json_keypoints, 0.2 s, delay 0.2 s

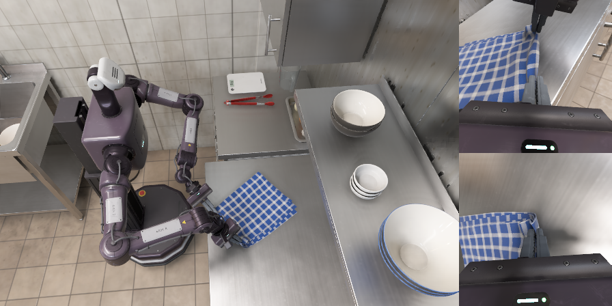R 517 -431 882, 51 -6 -86, -75 -52 -41, 3. L 423 -289 881, 59 -62 -52, -80 -51 -31, 2. Camera 463 -913 2172, 3 59 -81, 100 -8 -2
{"right": {"points": [455.7, -423.6, 984.7, 526.0, -424.6, 886.8, 508.7, -436.6, 877.3]}, "left": {"points": [352.0, -214.8, 943.0, 413.9, -294.6, 877.3, 431.8, -283.4, 884.3]}}

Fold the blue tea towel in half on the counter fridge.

{"right": {"points": [455.2, -423.9, 983.8, 526.0, -424.7, 886.1, 506.7, -438.1, 875.6]}, "left": {"points": [350.8, -214.4, 941.8, 413.3, -293.9, 876.4, 429.4, -283.8, 882.6]}}
